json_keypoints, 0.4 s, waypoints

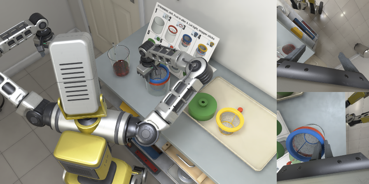R 425 -137 126, 0 -1 -100, -85 53 0, 11. L 375 317 259, 0 0 -100, 0 100 0, 110. Base. Camera -415 -371 1229, 55 20 -81, 24 -97 -7
{"right": {"points": [424.6, -136.4, 245.8, 437.7, -145.4, 125.8, 411.3, -129.1, 125.7]}, "left": {"points": [374.6, 316.7, 378.8, 374.6, 381.7, 258.8, 374.8, 251.7, 258.8]}, "base": [0.0, 0.0, 0.000]}

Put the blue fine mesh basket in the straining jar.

{"right": {"points": [424.7, -136.6, 241.0, 436.2, -144.8, 121.0, 413.1, -130.5, 120.9]}, "base": [0.0, 0.0, -0.001]}
